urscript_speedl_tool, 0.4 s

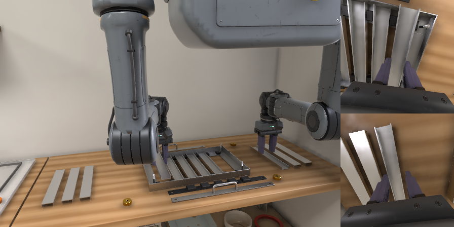R 390 420 957, 0 100 0, -97 0 -23, 40. L -52 407 849, 0 100 0, -97 0 -24, 33. Base. Camera 458, -1 26 97, 100 3 0

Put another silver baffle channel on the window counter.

speedl(in_tool([-0.004, 0.218, -0.041, 0.00, 0.00, 0.00]), a=5) # right
rq_move(146) # right
speedl(in_tool([-0.004, 0.166, -0.044, 0.01, -0.01, 0.00]), a=5) # left
rq_move(189) # left
set_base([0.000, 0.000, 0.000])
